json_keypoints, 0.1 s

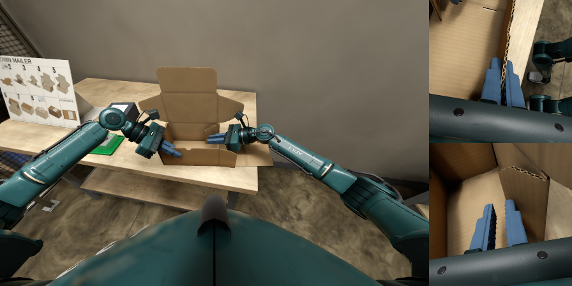R 520 12 51, 21 92 -34, 97 -23 -2, 13. L 427 131 78, -2 -73 -68, -100 3 0, 3. Base. Head 0 47. Camera 109 0 469, 68 0 -73, 0 -100 0
{"right": {"points": [494.3, -97.4, 92.2, 503.4, 16.2, 51.3, 535.6, 8.6, 50.6]}, "left": {"points": [430.0, 218.7, 159.2, 415.7, 130.9, 77.9, 438.5, 130.3, 77.8]}, "base": [0.0, 0.0, 0.000], "head": [-0.001, 0.819]}

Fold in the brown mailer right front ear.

{"right": {"points": [494.7, -82.8, 92.2, 518.5, 28.8, 51.3, 549.7, 16.9, 50.6]}, "left": {"points": [430.3, 218.0, 158.8, 416.7, 130.3, 77.5, 436.7, 129.5, 77.4]}, "head": [0.000, 0.816]}
